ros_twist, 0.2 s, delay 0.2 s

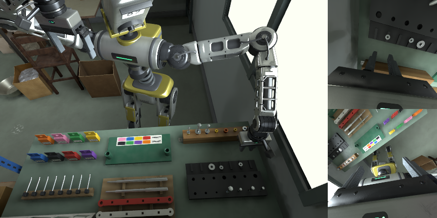R 274 -52 544, 0 0 -100, 0 -100 0, 110. L 213 578 104, 0 0 -100, 37 -93 0, 31. Base. Camera 634 390 881, -54 -24 -81, -33 94 -6

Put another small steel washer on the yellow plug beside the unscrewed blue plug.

right_twist: {linear: {x: 0.000, y: 0.000, z: 0.000}, angular: {x: 0.00, y: 0.00, z: 0.00}}
right_gripper: {position: 0.110}
left_twist: {linear: {x: 0.047, y: 0.011, z: -0.114}, angular: {x: 0.00, y: 0.00, z: 0.00}}
left_gripper: {position: 0.031}
cmd_vel: {linear: {x: 0.000, y: 0.000}, angular: {z: 0.00}}
